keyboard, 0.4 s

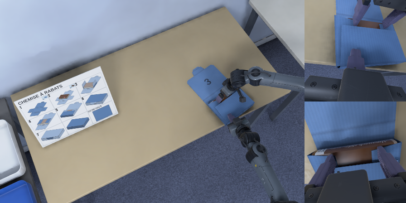R 389 1473 734, -7 99 9, 78 0 62, 94. L 399 1465 602, -21 59 78, 91 -17 38, 0. Base. Camera 1520, 0 90 43, 100 0 0

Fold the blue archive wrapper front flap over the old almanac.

R> a16 r28 w24 i6 q8 j4 x11
